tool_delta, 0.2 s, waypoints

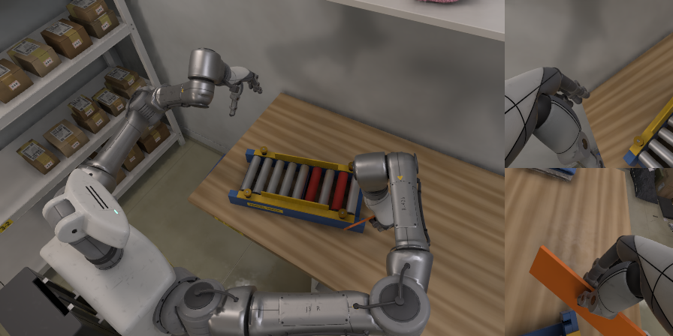R 255 950 489, -7 94 33, 50 32 -80, 0, tips 17 41 134, 23 58 135, 5 56 135, -11 54 131. L -113 755 808, 0 100 0, -60 0 -80, 104, tips 9 10 133, 25 -112 135, 7 -113 135, -11 -113 131. Base. Camera 1103, -10 80 59, 99 12 0

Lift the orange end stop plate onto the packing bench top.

R480508502507510513500t502539479i498478489m500488494r500496498 L500500500500500500500
